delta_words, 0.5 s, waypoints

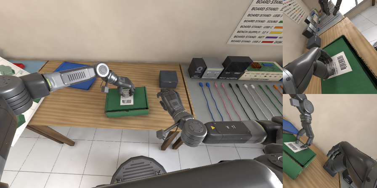R 96 458 319, -18 76 63, -26 -65 71, 15, tips 15 32 124, 21 62 125, 4 62 125, -12 63 122, -27 65 109. L -88 545 414, 1 100 0, -98 1 -19, 24, tips 16 -30 123, 21 -69 125, 4 -68 125, -13 -71 121, -28 -73 109. Base. Head -9 51. Camera 1413, 0 79 61, 100 0 0

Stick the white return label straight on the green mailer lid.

R left 1 away 1 open 1t500499500i500500500m500500500 L left 2 down 4 near 1 tipaway 0 open 13t499510502i501498501m500496501r500500500l500500500 B500500500 E501500
